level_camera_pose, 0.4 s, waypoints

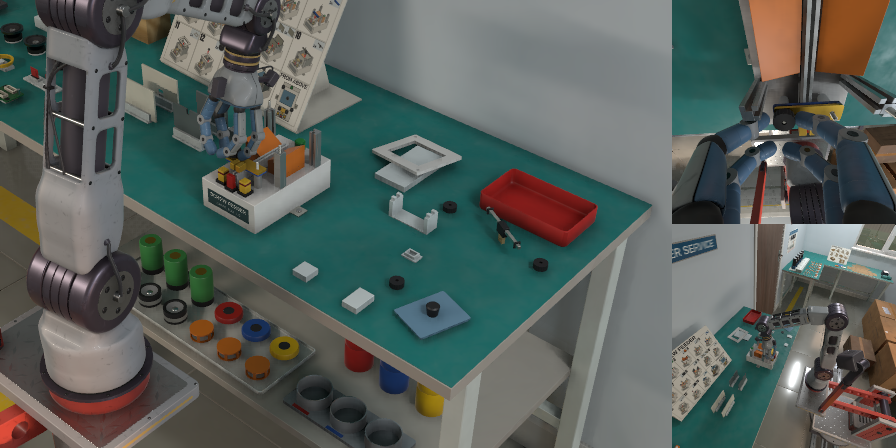R -165 983 1536, -17 97 -20, 74 -1 -68, 27, tips 18 -23 147, 18 20 146, -18 5 141, -18 -17 144. Base. Camera 1100, 1 59 80, 100 -2 0
R459746634483597480574499432027t500500500i500500500m500500500r500500500 B500500500

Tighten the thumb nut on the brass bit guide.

R459746634483597480574499433035i500508502m500518506r500494502
